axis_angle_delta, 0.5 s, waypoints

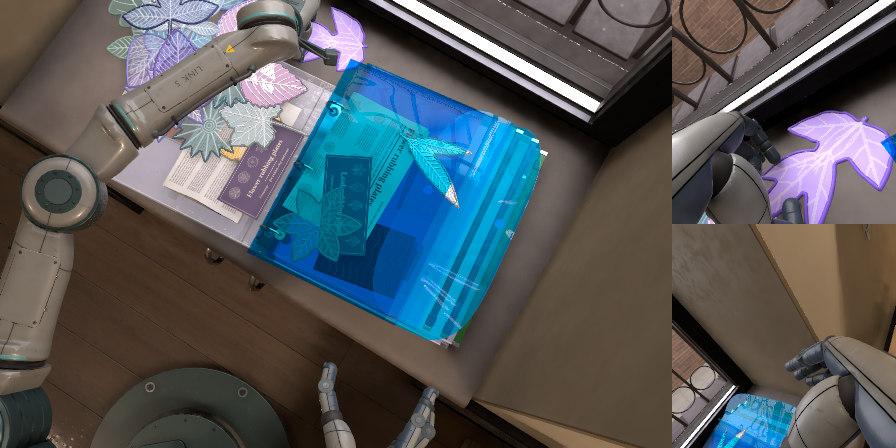R 503 40 1085, 57 73 -38, 77 -63 -7, 93, tips 15 -10 122, 21 103 119, 4 105 123, -13 105 119, -28 101 98. L 670 583 816, 0 0 -100, -68 -73 0, 18, tips 17 -21 105, 17 -74 105, 7 -33 73, -9 -31 78, -17 -31 59. Camera 474 90 1821, 9 18 -98, 89 -45 0

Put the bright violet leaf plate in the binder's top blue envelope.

left position: -0.3 0.4 0.6; gripper: 0.4; thumb: 0.0 -0.5 -0.1; index: 0.1 0.5 -0.1; middle: 0.0 0.0 0.0; ring: 0.0 0.0 0.0; little: 0.0 0.0 0.0
